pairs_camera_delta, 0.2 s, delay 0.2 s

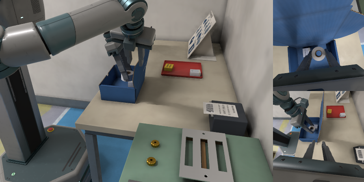R -4 -109 798, 5 42 91, 96 24 -16, 31. L -39 -77 1008, 34 85 41, -21 49 -85, 56. Base. Camera 1313, -1 -87 -50

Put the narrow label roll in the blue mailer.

R: position x=+0 y=-1 z=+1 rotation rx=-0.1 ry=+0.0 rz=+0.0 | L: position x=+9 y=+54 z=+18 rotation rx=-0.5 ry=+0.2 rz=-0.1 grip=-5 | base forward=+0 left=+0 turn_left=+0.0
